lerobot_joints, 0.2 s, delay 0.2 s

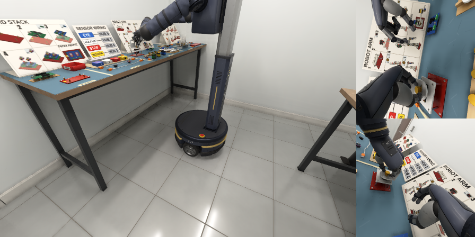R joints 73 28 -77 61 104 -41 -37, 707 -82 965, 15 22 -96, 55 79 26, 33, tips 15 23 125, 24 71 125, 7 71 125, -10 41 66, -22 39 60. L joints 55 21 -61 89 19 -75 13, 648 88 929, 27 40 -87, -83 56 0, 8, tips 15 -30 125, 16 -63 125, 6 -43 74, -10 -40 66, -21 -39 59. Torso joints 728. Base. Camera -370 1202 1127, 39 -73 -55, -88 -48 2
{"right_j1.pos": 73.4, "right_j2.pos": 27.9, "right_j3.pos": -77.2, "right_j4.pos": 61.1, "right_j5.pos": 103.5, "right_j6.pos": -41.0, "right_j7.pos": -37.4, "right_grip.pos": 35, "right_thumb_x.pos": 14.8, "right_thumb_y.pos": 22.6, "right_thumb_z.pos": 124.5, "right_index_x.pos": 23.7, "right_index_y.pos": 70.9, "right_index_z.pos": 125.2, "right_middle_x.pos": 6.7, "right_middle_y.pos": 71.2, "right_middle_z.pos": 125.1, "right_ring_x.pos": -9.9, "right_ring_y.pos": 40.6, "right_ring_z.pos": 65.5, "right_little_x.pos": -21.5, "right_little_y.pos": 38.7, "right_little_z.pos": 59.6, "left_j1.pos": 54.7, "left_j2.pos": 21.0, "left_j3.pos": -61.4, "left_j4.pos": 89.3, "left_j5.pos": 19.1, "left_j6.pos": -74.7, "left_j7.pos": 13.5, "left_grip.pos": 9, "left_thumb_x.pos": 14.9, "left_thumb_y.pos": -30.0, "left_thumb_z.pos": 124.7, "left_index_x.pos": 15.5, "left_index_y.pos": -63.4, "left_index_z.pos": 125.4, "left_middle_x.pos": 6.5, "left_middle_y.pos": -43.1, "left_middle_z.pos": 74.2, "left_ring_x.pos": -9.7, "left_ring_y.pos": -40.4, "left_ring_z.pos": 65.8, "left_little_x.pos": -21.1, "left_little_y.pos": -39.4, "left_little_z.pos": 59.3, "t1.pos": 728.4, "forward.pos": 0.0, "left.pos": 0.0, "turn_left.pos": 0.0}

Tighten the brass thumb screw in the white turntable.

{"right_j1.pos": 73.3, "right_j2.pos": 28.0, "right_j3.pos": -77.0, "right_j4.pos": 60.8, "right_j5.pos": 103.8, "right_j6.pos": -41.1, "right_j7.pos": -37.9, "right_grip.pos": 35, "right_thumb_x.pos": 14.6, "right_thumb_y.pos": 22.8, "right_thumb_z.pos": 124.5, "right_index_x.pos": 23.6, "right_index_y.pos": 70.2, "right_index_z.pos": 125.1, "right_middle_x.pos": 6.6, "right_middle_y.pos": 70.5, "right_middle_z.pos": 125.0, "right_ring_x.pos": -9.9, "right_ring_y.pos": 40.9, "right_ring_z.pos": 64.9, "right_little_x.pos": -21.3, "right_little_y.pos": 38.7, "right_little_z.pos": 59.7, "left_j1.pos": 57.1, "left_j2.pos": 31.4, "left_j3.pos": -63.4, "left_j4.pos": 89.1, "left_j5.pos": 50.1, "left_j6.pos": -52.3, "left_j7.pos": -26.0, "left_grip.pos": 0, "left_thumb_x.pos": 16.1, "left_thumb_y.pos": -48.7, "left_thumb_z.pos": 118.4, "left_index_x.pos": 17.6, "left_index_y.pos": -46.8, "left_index_z.pos": 119.8, "left_middle_x.pos": 6.6, "left_middle_y.pos": -43.1, "left_middle_z.pos": 69.6, "left_ring_x.pos": -9.7, "left_ring_y.pos": -40.4, "left_ring_z.pos": 61.3, "left_little_x.pos": -21.1, "left_little_y.pos": -39.4, "left_little_z.pos": 56.3, "t1.pos": 728.4, "forward.pos": 0.1, "left.pos": 0.0, "turn_left.pos": 0.0}
